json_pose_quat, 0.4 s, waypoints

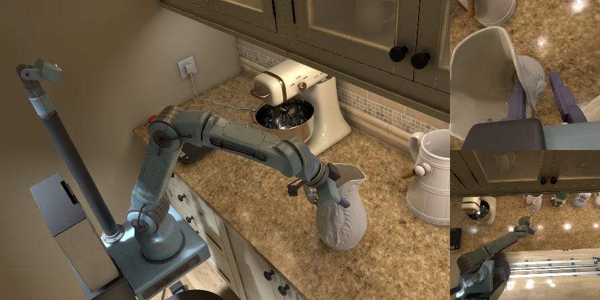R 444 -497 219, 52 -31 -80, -56 -83 -4, 32. Base. Camera -129 -1070 1036, 35 71 -61, 80 -56 -20
{"arm": {"position": [0.444, -0.497, 0.219], "rotation": [0.075, 0.906, -0.282, 0.308], "gripper": 0.032}, "base": [0.000, 0.000, 0.000]}

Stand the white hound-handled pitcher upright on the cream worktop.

{"arm": {"position": [0.448, -0.500, 0.211]}}
